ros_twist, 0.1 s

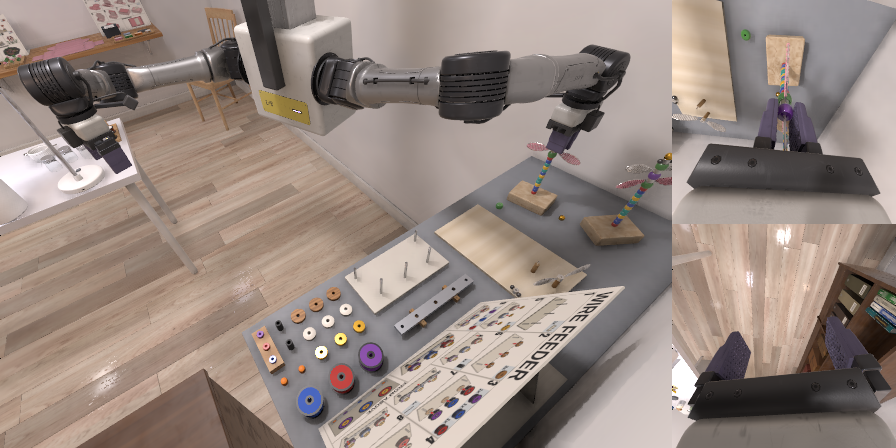R 559 -81 1087, 0 0 -100, 0 100 0, 94. L -121 718 991, 0 -1 -100, -95 32 0, 17. Base. Camera 693 727 1450, -50 -48 -72, -61 79 -10

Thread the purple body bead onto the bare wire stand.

right_twist: {linear: {x: 0.000, y: 0.000, z: 0.000}, angular: {x: 0.00, y: 0.00, z: 0.00}}
right_gripper: {position: 0.094}
left_twist: {linear: {x: 0.000, y: 0.000, z: 0.000}, angular: {x: 0.00, y: 0.00, z: 0.00}}
left_gripper: {position: 0.032}
cmd_vel: {linear: {x: 0.000, y: 0.000}, angular: {z: 0.00}}
